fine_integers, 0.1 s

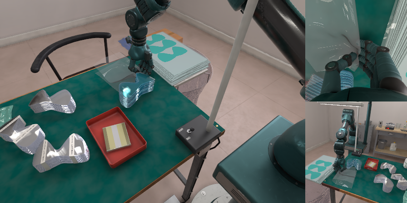R 673 125 17, 0 3 -100, 0 -100 -3, 1, tips 0 -8 140, 35 8 144, 12 11 145, -12 13 145, -35 8 144. Camera 52 489 559, 57 -40 -72, -58 -82 -1
67281,12502,1705,-31103,6,-21,122,0,-780,14006,3454,780,14428,1152,1059,14485,-1151,1265,14475,-3454,795,14396

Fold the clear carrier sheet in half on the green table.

67207,12258,1628,-31104,11,-4,0,0,650,13227,3454,268,14267,1151,359,14285,-1151,642,14279,-3454,313,14255
